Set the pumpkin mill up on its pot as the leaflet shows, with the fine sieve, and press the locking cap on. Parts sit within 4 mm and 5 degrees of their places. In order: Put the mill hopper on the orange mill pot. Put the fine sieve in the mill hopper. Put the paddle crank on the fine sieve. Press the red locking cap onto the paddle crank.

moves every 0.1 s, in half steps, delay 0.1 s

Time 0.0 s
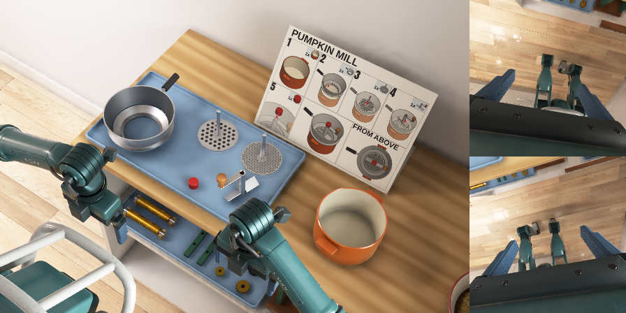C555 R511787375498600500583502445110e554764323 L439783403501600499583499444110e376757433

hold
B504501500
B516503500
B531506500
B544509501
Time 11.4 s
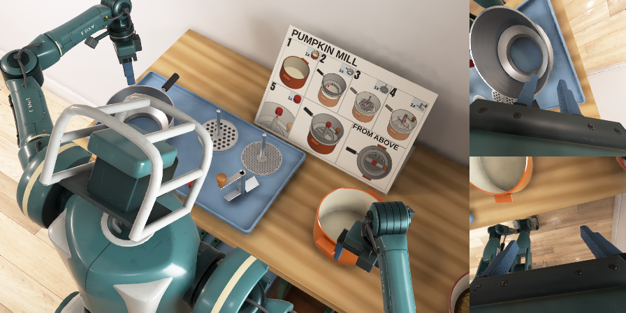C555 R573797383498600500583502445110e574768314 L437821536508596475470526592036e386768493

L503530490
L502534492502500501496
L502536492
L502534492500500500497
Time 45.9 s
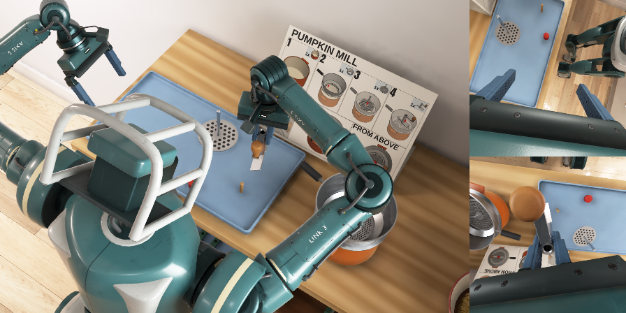C555 R524785460502600501403502524020e568742398 L434780490542587475450499413109e353767468

R558482471498464499500
R562490471498464499500
R567496470500464500500e528506449
R571500467500464500500e524492440
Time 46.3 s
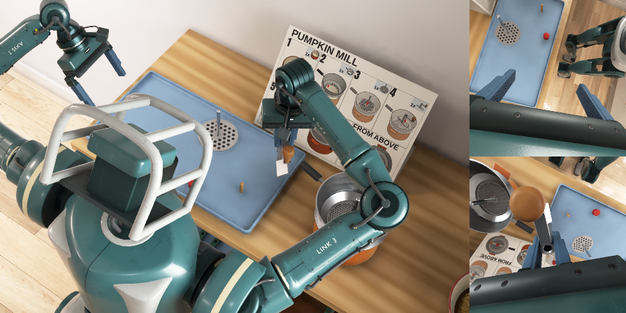C555 R537780454502600501400502493020e574744390 L434780490542587475450499413109e353767468

R576498467500464500500e523498442
R577494468498464499500e522512448
R576496467498464499500e518510453
R573498468498462499500e512500450
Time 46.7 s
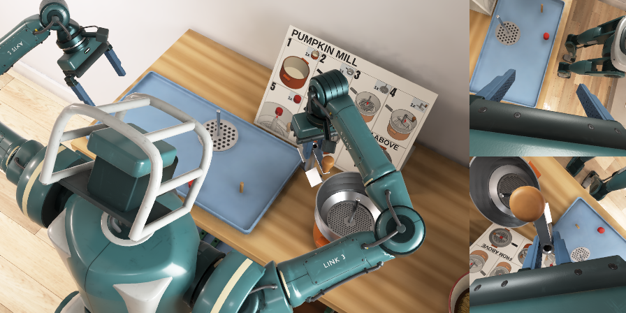C555 R552780447501600502406502467020e579744377 L434780490542587475450499413109e353767468

R571496467500462500500e511502452
R569494466500464500500e512510455
R566498469500466500500
R558502471501468498500
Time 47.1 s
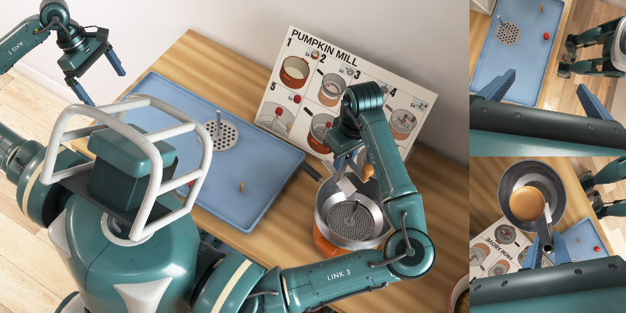C555 R568779439500600502418502442020e582746367 L434780490542587475450499413109e353767468

R543512477499474497500
R529520483498482499500
R516526490
R510528494500498500500
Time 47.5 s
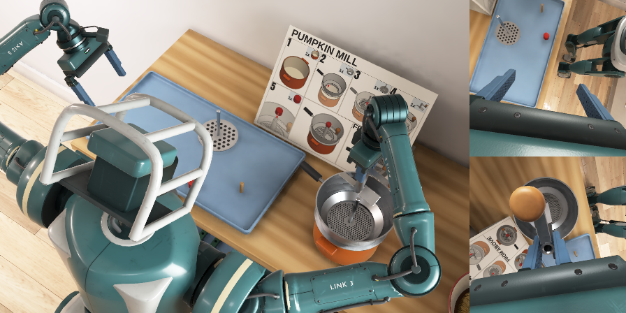C555 R577782434501600502431502428020e584749361 L434780490542587475450499413109e353767468

R505520498
R502512501
hold
hold
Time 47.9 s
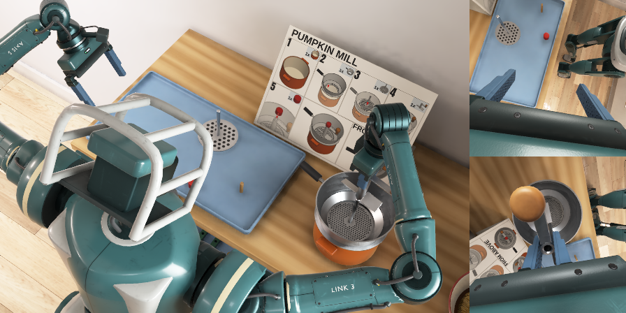C555 R579787433500600502432502427020e584751360 L434780490542587475450499413109e353767468

hold
R498500499
R498504499
R500508500
R502508501
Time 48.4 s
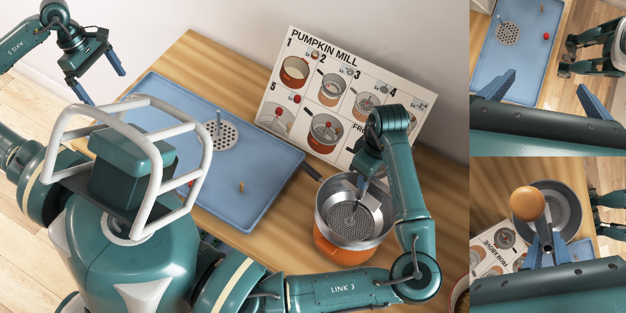C555 R578787433500600502432502427020e585752360 L434780490542587475450499413109e353767468

R500510500
R500510500
R501510498
R500510500
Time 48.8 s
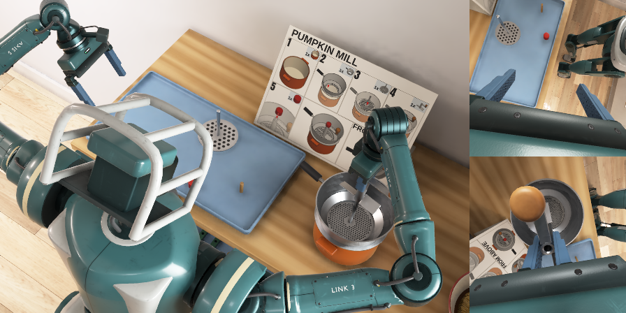C555 R579790433500600502432502427020e585753359 L434780490542587475450499413109e353767468

R500510500
R500508500
R500504500
R500502500
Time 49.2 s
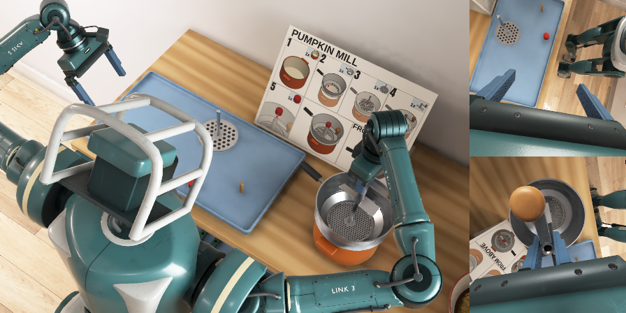C555 R579792433500600502432502427020e585754359 L434780490542587475450499413109e353767468

hold
hold
hold
R500502500
R500506500
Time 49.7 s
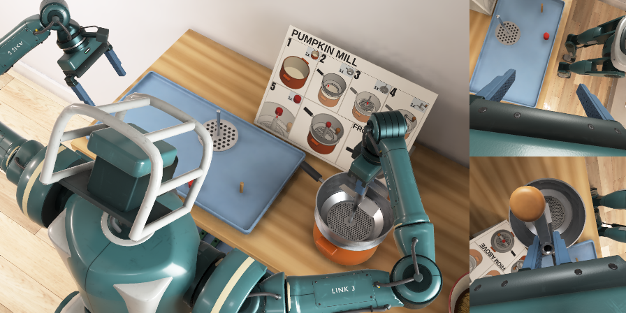C555 R579792433500600502432502427020e585754359 L434780490542587475450499413109e353767468

R500514500
R500520500
R500524500
R499526502
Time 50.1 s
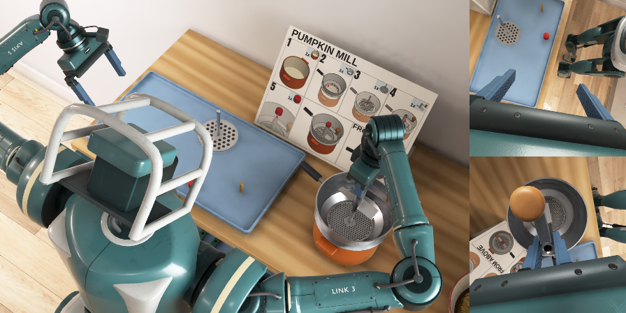C555 R579796434500600502432502427020e585755359 L434780490542587475450499413109e353767468

R499528502
R500528500
R498530499
R498532499e501504494
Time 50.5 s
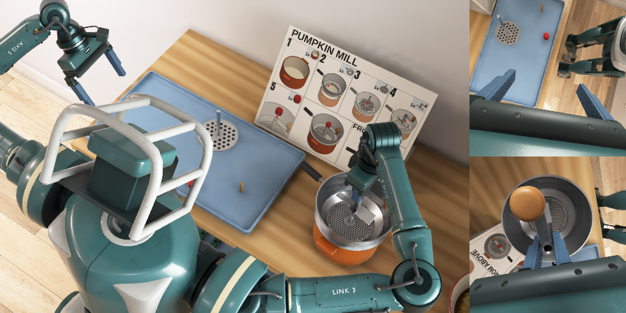C555 R579802434500600502432502427020e586757358 L434780490542587475450499413109e353767468

R499532497
R499528497
R498528499
R500526500
